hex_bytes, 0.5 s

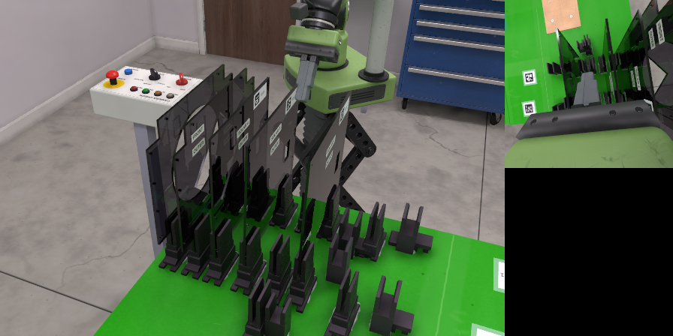R 93 426 864, -22 83 -51, -92 0 39, 0. Camera 832, 0 57 82, 100 0 0

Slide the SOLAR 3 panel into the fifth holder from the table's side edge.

72EAA88347FD7F6800A36
